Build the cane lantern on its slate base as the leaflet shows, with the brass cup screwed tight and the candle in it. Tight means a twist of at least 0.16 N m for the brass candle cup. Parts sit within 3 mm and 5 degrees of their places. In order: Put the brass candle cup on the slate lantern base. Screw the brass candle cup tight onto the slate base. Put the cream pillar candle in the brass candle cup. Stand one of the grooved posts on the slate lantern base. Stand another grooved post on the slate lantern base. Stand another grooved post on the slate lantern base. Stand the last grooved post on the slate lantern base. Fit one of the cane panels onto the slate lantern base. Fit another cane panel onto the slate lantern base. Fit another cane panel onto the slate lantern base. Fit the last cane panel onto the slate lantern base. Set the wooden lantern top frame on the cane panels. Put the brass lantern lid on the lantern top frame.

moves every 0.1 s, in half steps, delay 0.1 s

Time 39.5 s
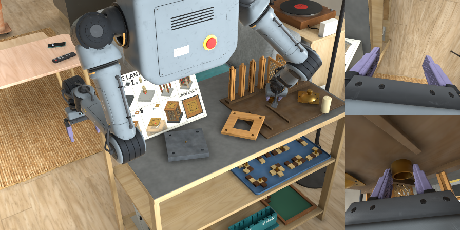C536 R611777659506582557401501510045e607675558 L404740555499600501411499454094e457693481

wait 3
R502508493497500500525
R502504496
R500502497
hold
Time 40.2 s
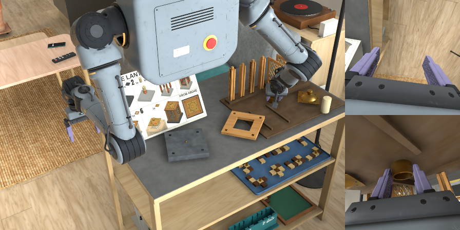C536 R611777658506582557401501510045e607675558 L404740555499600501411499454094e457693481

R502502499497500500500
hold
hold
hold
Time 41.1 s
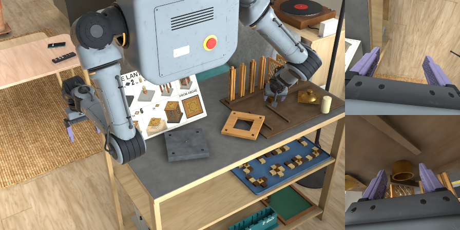C536 R611777658507583555401500513070e607675559 L404740555499600501411499454094e457693481

R501502502490520507500
R501502502488522507500
R502500503486524508500
R501502502487524510500
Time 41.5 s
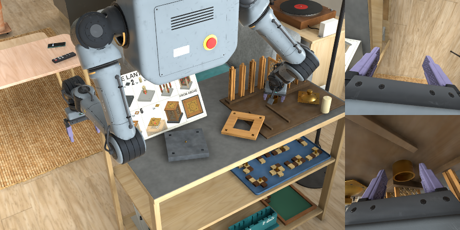C536 R612777659510588547404497528070e605676561 L404740555499600501411499454094e457692481

R501502502487524510500
R500502500487524510500
R501500502489524509500
R501502502488524507503
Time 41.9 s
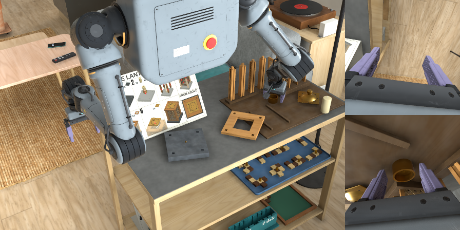C536 R612778659511593536411493546070e602679565 L404740555499600501411499454094e457692481

R500502503486522508500
R500502503487522510500
R501504502487524510500
R500504500487524510494
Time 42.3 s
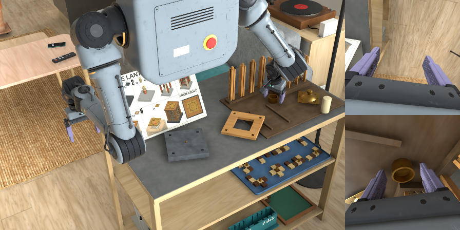C536 R612778659511596525421493561073e599682570 L404740555499600501411499454094e457692481

R498504501489524509500
R500504503488524507500
R500504503486524508500
R500504503487524510500
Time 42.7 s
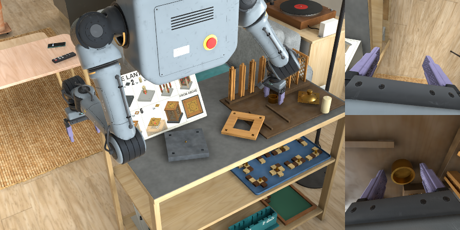C536 R612779660508599514435494576073e594684577 L404740555499600501411499454094e457692481

R500504500489524509500
R500502500488522507497
R497502502488520507500
R498502504492516506500
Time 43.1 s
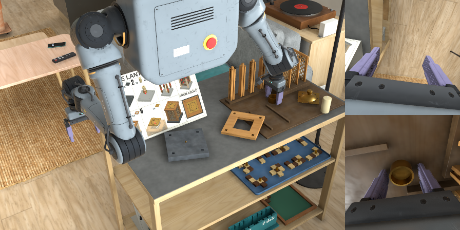C536 R612780660503600504450498586064e591684586 L404740555499600501411499454094e457692481

R498502501494512505500
hold
R500500500498502501500
hold
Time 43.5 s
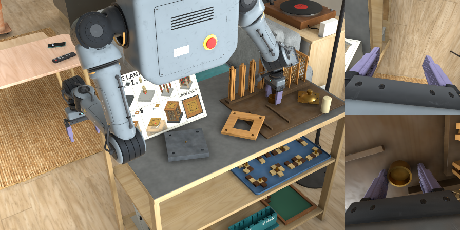C536 R611780660499600499458501591064e589684591 L404740555499600501411499454094e457692481

hold
hold
R499500496500500500494
R498500491
hold
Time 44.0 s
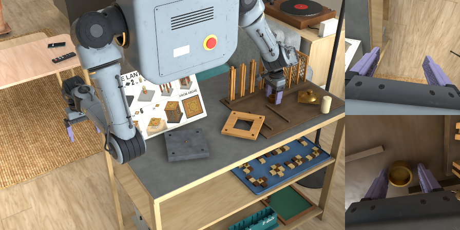C536 R611780660499600498458501591064e589684590 L404740555499600501411499454094e457692481

hold
R500500500500500500494
R500500500
R500500500500500500494
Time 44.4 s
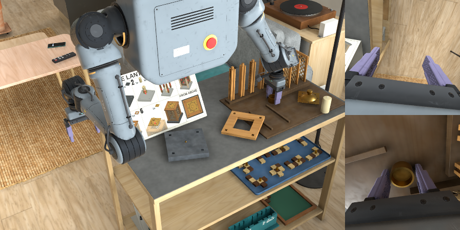C536 R611780659499600498458501591054e589684589 L404740555499600501411499454094e457692481

hold
R500500500500500500494
R500500500
R500500500500500500494
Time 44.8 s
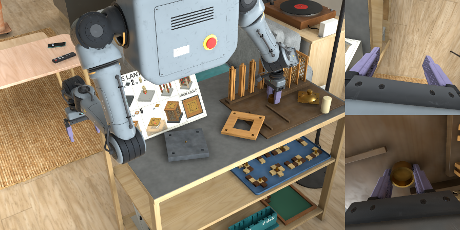C536 R611780659499600498458501591046e589684589 L404740555499600501411499454094e457692481

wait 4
R500488500
R499474498
R498456494
R496444488e503506475
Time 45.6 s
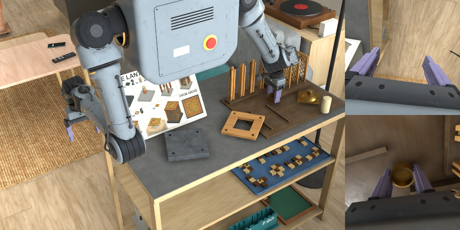C536 R611777659499600498458501591045e590684588 L404740555499600501411499454094e457692481

R484444472500492500500
R473450458500482500500
R462458444498476501500
R461462442500474500500e503506452
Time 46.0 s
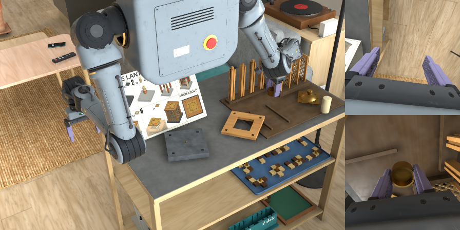C536 R608765653500600499452501588045e588687580 L404740555499600501411499454094e457693481

R463472448500476500500e561470451
R462482451498476501500e576456457
R459488453497474502500e555464463
R447494455497472502500e541470468
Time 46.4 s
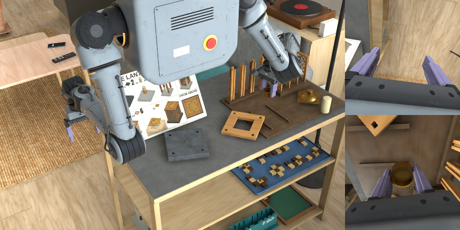C536 R599759641501600499437501577045e597683568 L404740555499600501411499454094e457693481

R444498457498468501500e541468474
R444500460500466500500e540464480
R444500460500468503500e540462490
R442498461500468503500e540462500
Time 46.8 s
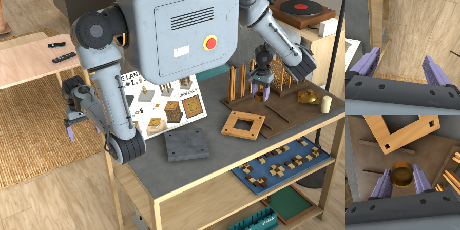C536 R588758632501600499420502560045e606676563 L404740555499600501411499454094e457693481

R442498461500468500500e537462509
R442500461500468500500e532464516
R441500459498468501500
R441498459498468501500
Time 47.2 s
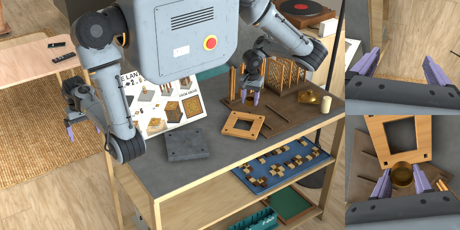C536 R575758623501600499408502539045e614668564 L404740555499600501411499454094e457693481

R442498461501468502500
R445498461501468502500
R445500461500468500500
R444498463500468500500
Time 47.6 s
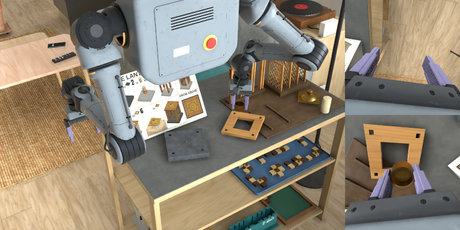C536 R562758614501600499401501515045e613669563 L404740555499600501411499454094e457693481

R444498463498468501500
R445500461498468501500
R444500460500468500500
R442500461500468500500
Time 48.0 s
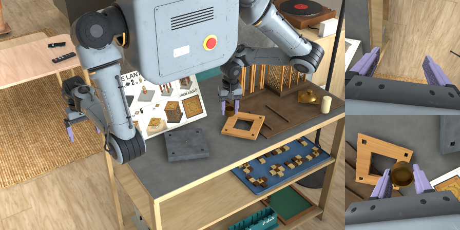C536 R550758606501600499400501490045e610672564 L404740555499600501411499454094e457693481

R444500460500468500500
R445498461500468500500
R444498460500468500500
R442500461500468500500
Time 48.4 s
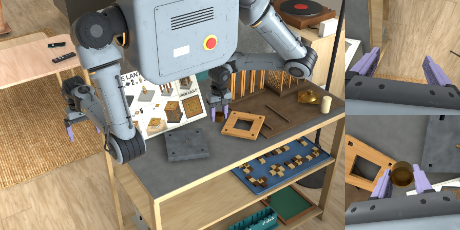C536 R537758597502600499406501466045e605677565 L404740555499600501411499454094e457693481

R442500461498468501500
R445498461498468501500e462528494
R447498460500468500500
R446500459500468500500
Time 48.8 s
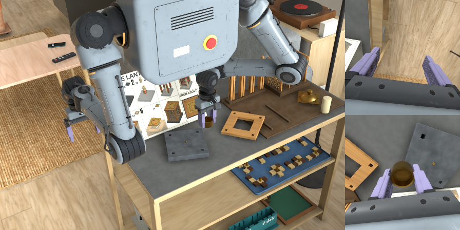C536 R525758589501600499417501444045e598683565 L404740555498600501411499454094e457693481

R448500465500470500500e459526486
R455500471500474500500e463520478
R466500476500480500500e474514482
R478500484500486500500
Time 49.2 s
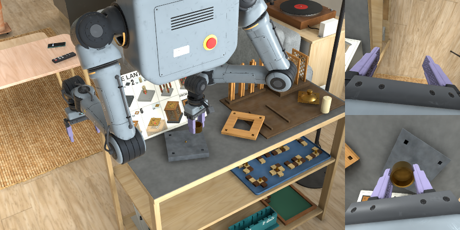C536 R513758581502600500433501426045e589688562 L404740555498600501411499454094e457692481

R488500491500492500500
hold
R500498500
hold
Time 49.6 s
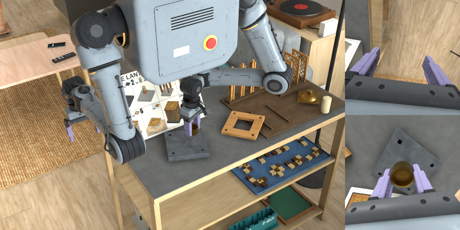C536 R510758579502600500438501422045e587689562 L404740555499600501411499454094e457693481

R499500498
hold
hold
R500500500500496500500
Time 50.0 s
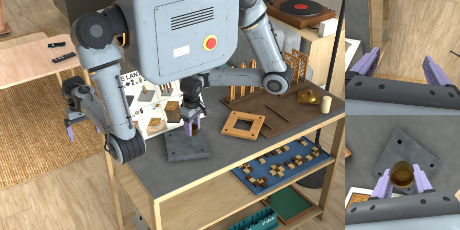C536 R510758579502600500438501422045e586689561 L404740555499600501411499454094e457693481

R498502501500490500500
R497504502500482500500
R495506504500476500500
R495508504500472500500
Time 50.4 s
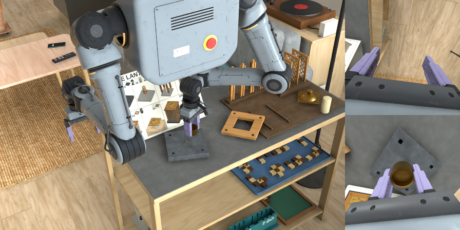C536 R509758579502600500444501417045e586690564 L404740555499600501411499454094e457693481

R495510504500468500500
R495510504500466500500
R494510505500466500500
R494510505500466500500
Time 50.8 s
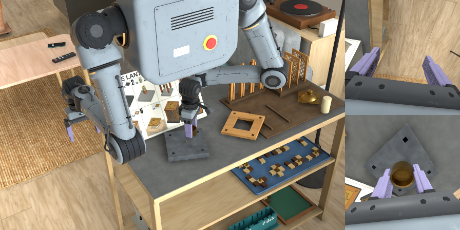C536 R508760580502600501465501406045e586690572 L404740555499600501411499454094e457693481

R495510504500466500500
R495510504500466500500
R495510504500468500500
R495508504498468501500
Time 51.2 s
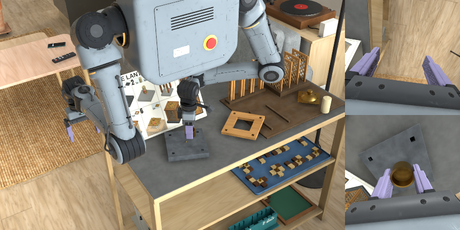C536 R507763581501600502494502400045e584689583 L404740555499600501411499454094e457693481

R495508504500466500500
R494508505500466500500
R492510503500466500500
R495510504500466500500
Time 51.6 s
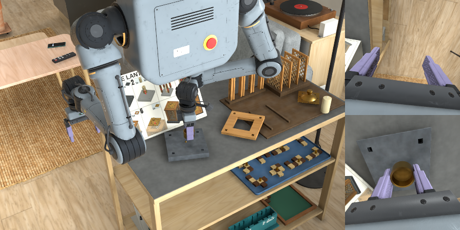C536 R505765582501600502517502401045e583688589 L404740555499600501411499454094e457693481

R495508504500468500500
R495508504500468500500
R494510505500466500500
R494510505500466500500
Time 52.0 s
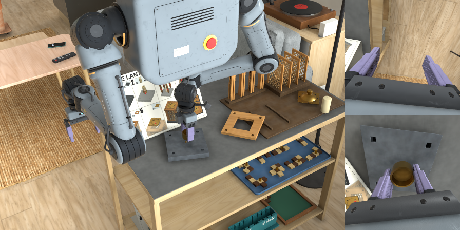C536 R504767582501600502542501409045e580687595 L404740555499600501411499454094e457693481

R495508504500466500500
R495508504500466500500
R494508505500468500500
R494508505500472500500
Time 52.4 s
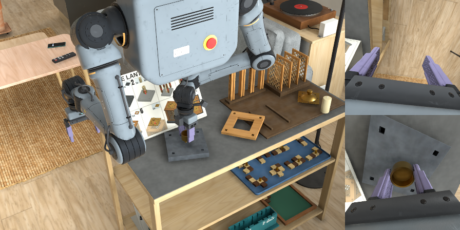C536 R503770583500600502564502424045e578686600 L404740555499600501411499454094e457693481

R495506504500476500500
R498504501500484500500
R499502498500490500500
hold
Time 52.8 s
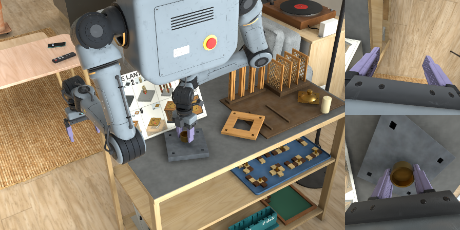C536 R502771584500600502577501437045e576685603 L404740555499600501411499454094e457693481

hold
hold
R501500502
R503502500
R503504500
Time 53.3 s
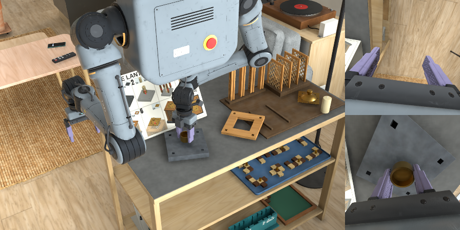C536 R501771584500600502578502438045e576685603 L404740555499600501411499454094e457693481

R501504502
R500504503
hold
R500502500
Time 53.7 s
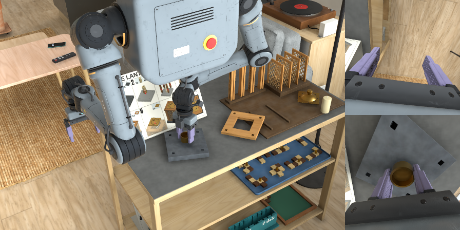C536 R502773584500600502578502438045e576685604 L404740555499600501411499454094e457693481

R500502500
R500502500
R500502500
R500502500
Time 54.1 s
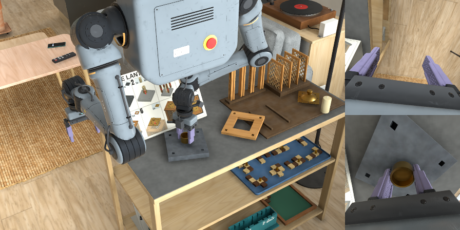C536 R502773584500600502578501438045e576685604 L404740555499600501411499454094e457693481

R500502500
R499502498
R499504498
hold
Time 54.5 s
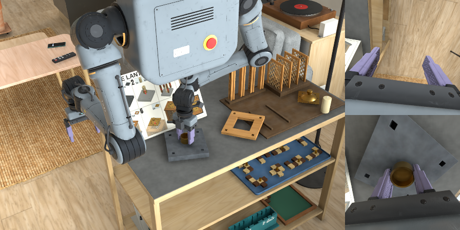C536 R502774584500600503578502438045e576685604 L404740555499600501411499454094e457693481

R500498500
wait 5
R500498500498500501506
hold
hold
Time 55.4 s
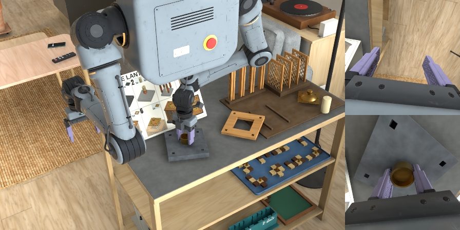C536 R502774584500600502578502438045e576685604 L404740555499600501411499454094e457693481

hold
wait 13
R500498500500504500500
R500498500500516500500
R500498500500528500500
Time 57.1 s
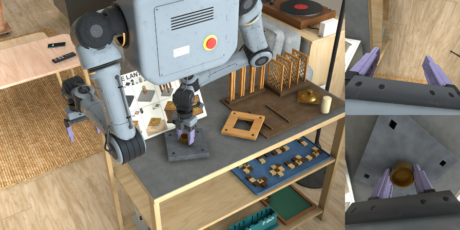C536 R502774584500600502577502436045e576685604 L404740555499600501411499454094e457693481

R500498500500530500500
R500498500500530500500
R500498500500530500500
R500498500500530500500
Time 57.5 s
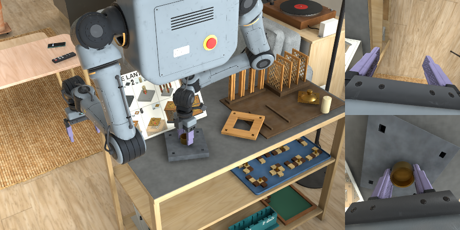C536 R502774584500600502560502420045e577686600 L404740555499600501411499454094e457693481

R500498500500530500500
R500498500500530500500
R500498500500530500500
R500498500500530500500
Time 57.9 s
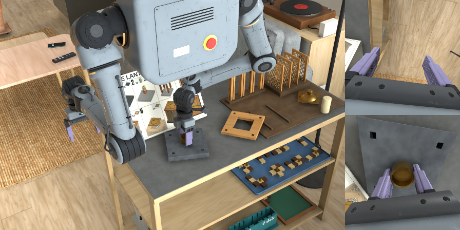C536 R502774584501600502540502408045e579687596 L404740555499600501411499454094e457693481

R500498500500530500500
R500498500500530500500
R500498500500530500500
R500498500500530500500
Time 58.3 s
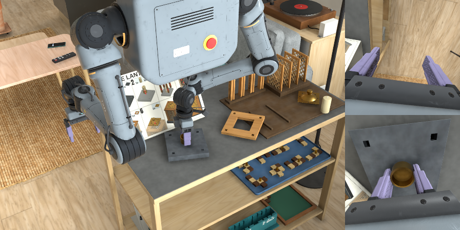C536 R502774584501600502517502402045e580688592 L404740555499600501411499454094e457693481

R500498500500530500500
R500498500500530500500
R500498500500530500500
R500498500500524500500
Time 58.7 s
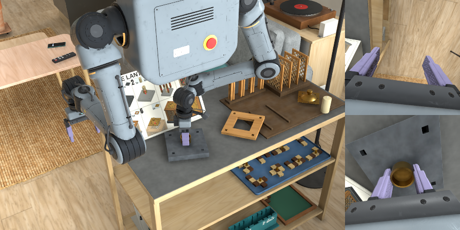C536 R502774584501600501494502400045e581689587 L404740555499600501411499454094e457693481

R500498500500512500500
hold
hold
R500498500500514500500
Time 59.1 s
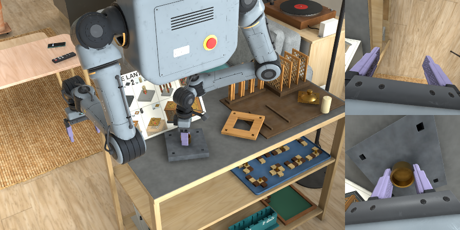C536 R502774584501600501486502401045e582689585 L404740555499600501411499454094e457693481

R500498500500544500500
R500498500500566500500
R500498500498576501500
R500498500498578501500
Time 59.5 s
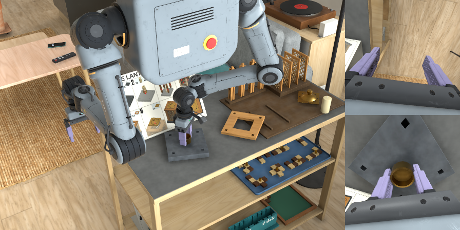C536 R503774584502600501451501413045e583690579 L404740555499600501411499454094e457693481

R500498500500576500500
R501498502500576500500
R500498503500576500500
R500498503500576500500
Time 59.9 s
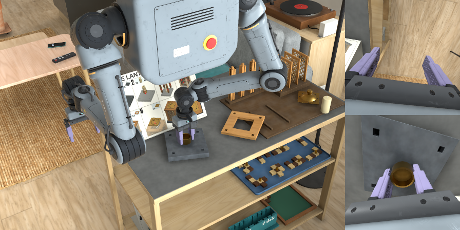C536 R503774584502600500410501455045e584691568 L404740555499600501411499454094e457693481

R500498503500576500500
R500498503498576501500
R500498503498576501500
R500498503500576500500
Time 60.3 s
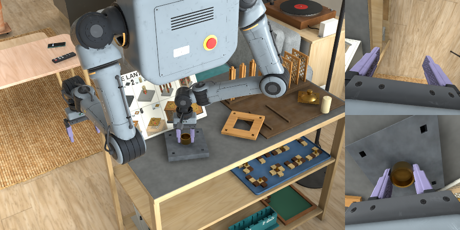C536 R503774584501600498401501513045e583691558 L404740555499600501411499454094e457693481

R500498503500576500500
R500498503500576500500
R500498503500576500500
R500498503500576500500
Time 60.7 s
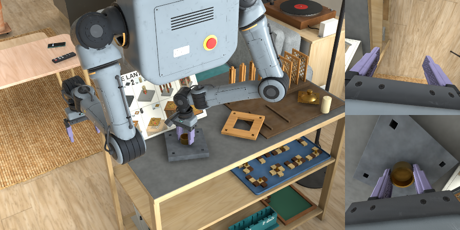C536 R503774583499600498431501572045e580691549 L404740555499600501411499454094e457693481

R500498503500576500500
R500498503500576500500
R501498502500576500500
R501498502500576500500
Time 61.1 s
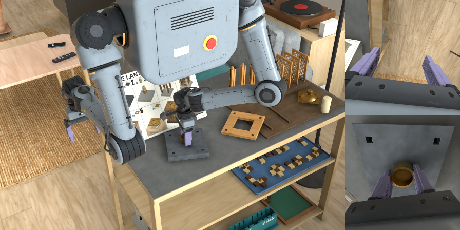C536 R502774583498600498476501597045e577691544 L404740555499600501411499454094e457693481

R501498502500576500500
R500498503500576500500
R501498502500576500500
R500498500500558500500
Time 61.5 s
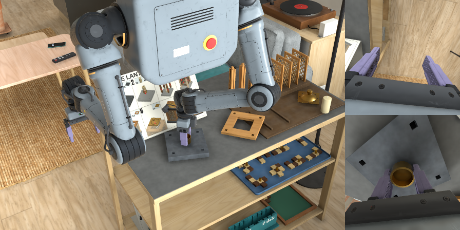C536 R502774583498600500534501594045e570690537 L404740555499600501411499454094e457693481

R500498500500530500500
R500498500500534500500
R500498500500540500500
R501498502500526500500
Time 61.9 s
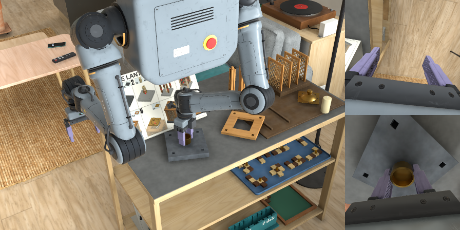C536 R502774583498600500563501577045e563690531 L404740555499600501411499454094e457693481

R500498500500534500500
R500498500500544500500
R500498500500500500500
hold
